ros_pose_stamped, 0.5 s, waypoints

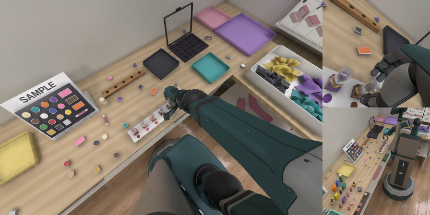R 150 369 91, -2 -3 -100, 29 96 -3, 37, tips 15 21 124, 21 74 125, 4 72 125. Base. Head 52 69. Camera -25 217 606, 23 28 -93, 78 -62 0
pose: {position: {x: 0.1502, y: 0.3687, z: 0.0914}, orientation: {x: -0.147, y: -0.989, z: 0.015, w: 0.007}}
gripper: {position: 0.0370}
thumb: {thumb_x: 0.0154, thumb_y: 0.0210, thumb_z: 0.1245}
index: {index_x: 0.0212, index_y: 0.0736, index_z: 0.1252}
middle: {middle_x: 0.0037, middle_y: 0.0724, middle_z: 0.1254}
base: {forward: 0.0000, left: 0.0000, turn_left: 0.000}
head: {pan: 0.900, tilt: 1.200}

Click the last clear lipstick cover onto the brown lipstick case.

pose: {position: {x: 0.1508, y: 0.3672, z: 0.1047}, orientation: {x: -0.148, y: -0.989, z: 0.015, w: 0.006}}
gripper: {position: 0.0907}
thumb: {thumb_x: 0.0153, thumb_y: -0.0079, thumb_z: 0.1247}
index: {index_x: 0.0212, index_y: 0.1037, index_z: 0.1253}
middle: {middle_x: 0.0038, middle_y: 0.1040, middle_z: 0.1265}
